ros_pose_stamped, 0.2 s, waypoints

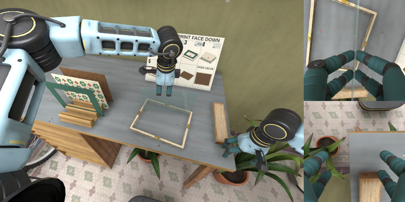R 386 -263 915, 0 0 -100, 0 100 0, 80, tips 19 -48 131, 19 48 131, -19 48 131, -19 -48 131. L 518 66 1055, 18 2 -98, 97 14 18, 0, tips 18 7 129, 19 -6 128, -19 -7 129, -19 6 129. Base. Head 14 49. Camera 130 18 1434, 64 16 -75, 25 -97 0
right_pose: {position: {x: 0.3863, y: -0.2625, z: 0.9151}, orientation: {x: 0.002, y: 1.000, z: 0.001, w: 0.000}}
right_gripper: {position: 0.0798}
right_thumb: {thumb_x: 0.0185, thumb_y: -0.0482, thumb_z: 0.1310}
right_index: {index_x: 0.0186, index_y: 0.0478, index_z: 0.1311}
right_middle: {middle_x: -0.0186, middle_y: 0.0479, middle_z: 0.1313}
right_ring: {ring_x: -0.0186, ring_y: -0.0479, ring_z: 0.1310}
left_pose: {position: {x: 0.5177, y: 0.0658, z: 1.0548}, orientation: {x: 0.652, y: 0.752, z: 0.066, w: 0.064}}
left_gripper: {position: 0.0000}
left_thumb: {thumb_x: 0.0185, thumb_y: 0.0072, thumb_z: 0.1287}
left_index: {index_x: 0.0186, index_y: -0.0058, index_z: 0.1283}
left_middle: {middle_x: -0.0186, middle_y: -0.0071, middle_z: 0.1290}
left_ring: {ring_x: -0.0186, ring_y: 0.0056, ring_z: 0.1290}
base: {forward: 0.0000, left: 0.0000, turn_left: 0.000}
head: {pan: 0.249, tilt: 0.849}

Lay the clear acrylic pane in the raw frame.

right_pose: {position: {x: 0.3864, y: -0.2626, z: 0.9150}, orientation: {x: 0.002, y: 1.000, z: 0.000, w: 0.001}}
right_gripper: {position: 0.0796}
right_thumb: {thumb_x: 0.0185, thumb_y: -0.0479, thumb_z: 0.1308}
right_index: {index_x: 0.0186, index_y: 0.0482, index_z: 0.1311}
right_middle: {middle_x: -0.0186, middle_y: 0.0480, middle_z: 0.1312}
right_ring: {ring_x: -0.0186, ring_y: -0.0480, ring_z: 0.1310}
left_pose: {position: {x: 0.5220, y: 0.0656, z: 1.0504}, orientation: {x: 0.657, y: 0.748, z: 0.069, w: 0.066}}
left_thumb: {thumb_x: 0.0185, thumb_y: -0.0012, thumb_z: 0.1250}
left_index: {index_x: 0.0186, index_y: 0.0080, index_z: 0.1213}
left_middle: {middle_x: -0.0186, middle_y: 0.0094, middle_z: 0.1202}
left_ring: {ring_x: -0.0186, ring_y: -0.0113, ring_z: 0.1190}
base: {forward: 0.0001, left: 0.0000, turn_left: 0.000}
